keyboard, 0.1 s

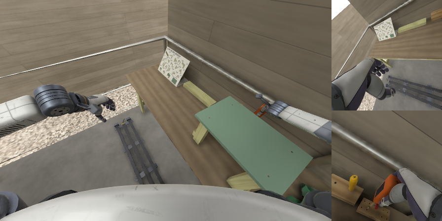R 631 589 449, 5 97 24, 82 -18 55, 37, tips 10 11 127, 20 63 127, -3 64 134, -10 41 57, -22 41 52. L -274 427 314, 0 100 0, -27 0 -96, 54, tips 15 -13 125, 21 -81 126, 4 -82 125, -13 -81 122, -27 -84 109. Base. Head 0 52. Camera 843, 0 79 62, 100 0 0

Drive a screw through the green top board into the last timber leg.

R> d1 r12 x15 L> x1
